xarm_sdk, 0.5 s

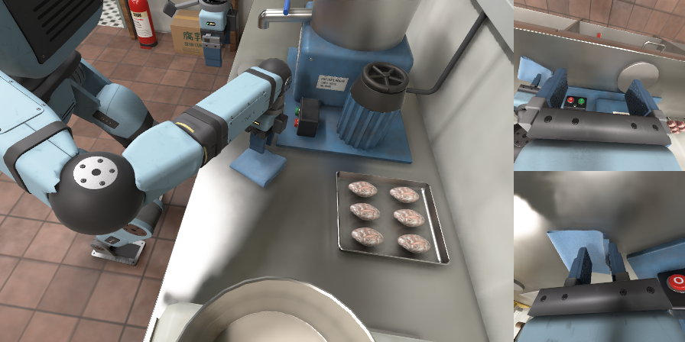R 593 -126 37, -7 -16 -98, 39 91 -18, 30. L 458 38 173, 0 0 -100, 0 100 0, 94. Camera 625 -619 576, -5 60 -80, 99 14 5
right.set_servo_cartesian([593.3, -125.7, 36.7, -169.9, 0.1, 156.9])
right.set_gripper_position(271)
left.set_servo_cartesian([457.7, 38.3, 173.2, -180.0, 0.0, 180.0])
left.set_gripper_position(850)

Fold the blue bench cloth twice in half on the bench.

right.set_servo_cartesian([586.7, -156.2, 66.1, -182.0, 0.2, 151.1])
left.set_servo_cartesian([457.3, 38.5, 173.4, -180.0, 0.0, 180.0])
